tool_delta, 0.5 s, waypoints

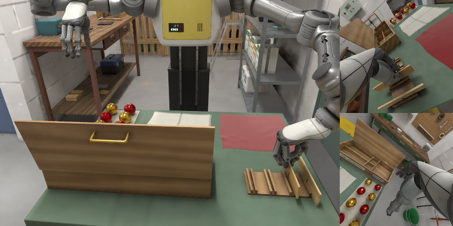R -299 217 892, 0 100 0, -11 0 -99, 104, tips 9 -10 133, 25 112 135, 7 113 135, -11 113 131. L 314 475 589, 0 100 0, 99 0 -11, 0, tips 17 -43 134, 27 -58 136, 7 -58 135, -11 -45 61. Base. Camera 539, -1 47 88, 100 3 0

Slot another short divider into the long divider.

R499500500500500500500 L502474432500499499500t502478491i497511495m499510495r500500500 B500500500
